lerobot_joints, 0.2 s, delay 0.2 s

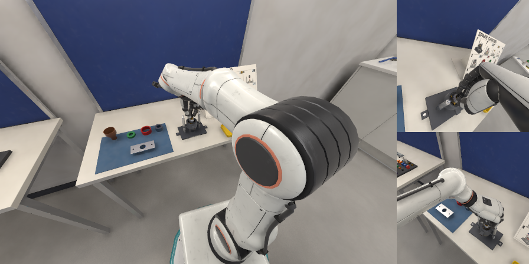R joints -14 -1 107 -56 68 55, 599 31 132, 1 0 -100, 72 -69 0, 8, tips 21 51 176, 34 80 177, 8 81 177, -14 60 79, -31 60 72. Torso joints 364. Camera 20 137 592, 68 -17 -72, -25 -97 0
{"j1.pos": -14.1, "j2.pos": -0.9, "j3.pos": 106.9, "j4.pos": -55.6, "j5.pos": 68.0, "j6.pos": 55.1, "grip.pos": 6, "thumb_x.pos": 21.4, "thumb_y.pos": 51.2, "thumb_z.pos": 175.9, "index_x.pos": 33.8, "index_y.pos": 79.6, "index_z.pos": 177.2, "middle_x.pos": 7.9, "middle_y.pos": 81.4, "middle_z.pos": 177.3, "ring_x.pos": -14.2, "ring_y.pos": 60.4, "ring_z.pos": 79.5, "little_x.pos": -31.2, "little_y.pos": 59.9, "little_z.pos": 72.2, "t1.pos": 363.7}

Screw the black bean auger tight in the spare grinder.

{"j1.pos": -14.2, "j2.pos": -0.7, "j3.pos": 106.5, "j4.pos": -55.8, "j5.pos": 68.6, "j6.pos": 55.0, "grip.pos": 9, "thumb_x.pos": 21.3, "thumb_y.pos": 49.1, "thumb_z.pos": 176.0, "index_x.pos": 34.2, "index_y.pos": 82.1, "index_z.pos": 177.5, "middle_x.pos": 8.0, "middle_y.pos": 83.9, "middle_z.pos": 177.6, "ring_x.pos": -14.4, "ring_y.pos": 60.8, "ring_z.pos": 79.0, "little_x.pos": -30.1, "little_y.pos": 59.2, "little_z.pos": 72.0, "t1.pos": 363.7}
